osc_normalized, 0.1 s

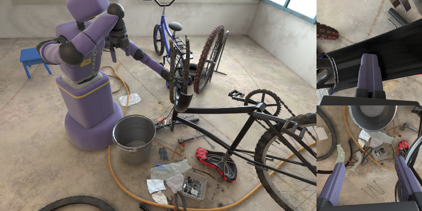R 377 19 780, 0 0 -100, 0 100 0, 68. L 426 510 355, 46 51 -73, 7 -84 -54, 0. Camera 941 -456 1158, -43 59 -68, 79 61 3

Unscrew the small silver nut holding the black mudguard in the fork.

[0.000, 0.000, 0.000, 0.000, 0.000, 0.000, -1.00, -0.053, -0.035, 0.034, -0.039, 0.012, -0.006, 1.00]
